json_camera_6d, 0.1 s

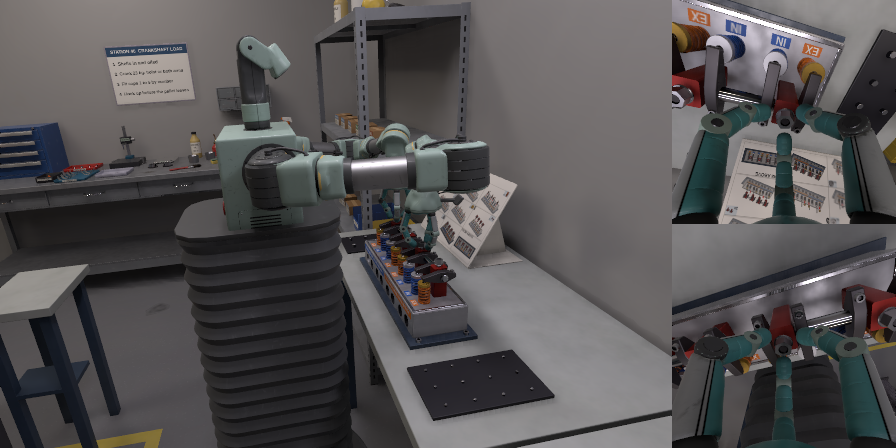R 233 48 1140, 6 94 33, -59 30 -75, 31, tips 0 -24 146, 21 12 147, -20 11 147. L 192 -29 1345, 6 94 34, -81 -15 56, 31, tips 0 23 147, 21 -12 147, -21 -12 147. Base. Camera 625, -6 -94 -34
{"right": {"position": [0.233, 0.048, 1.140], "rotation": [0.804, 0.149, -0.575, -0.591, 0.304, -0.747], "gripper": 0.031, "thumb": [0.000, -0.024, 0.146], "index": [0.021, 0.012, 0.147], "middle": [-0.020, 0.011, 0.147]}, "left": {"position": [0.192, -0.029, 1.345], "rotation": [-0.581, 0.308, -0.753, -0.812, -0.151, 0.564], "gripper": 0.031, "thumb": [0.000, 0.023, 0.147], "index": [0.021, -0.012, 0.147], "middle": [-0.021, -0.012, 0.147]}, "base": [0.000, 0.000, 0.000]}

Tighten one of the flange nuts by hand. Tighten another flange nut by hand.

{"right": {"position": [0.233, 0.048, 1.140], "rotation": [0.997, -0.041, -0.067, -0.049, 0.338, -0.940], "gripper": 0.031, "thumb": [0.000, -0.023, 0.146], "index": [0.021, 0.012, 0.147], "middle": [-0.020, 0.011, 0.147]}, "left": {"position": [0.191, -0.026, 1.346], "rotation": [-0.581, 0.308, -0.753, -0.812, -0.150, 0.564], "gripper": 0.032, "thumb": [0.000, 0.024, 0.147], "index": [0.020, -0.012, 0.147], "middle": [-0.021, -0.012, 0.146]}, "base": [0.000, 0.000, 0.000]}
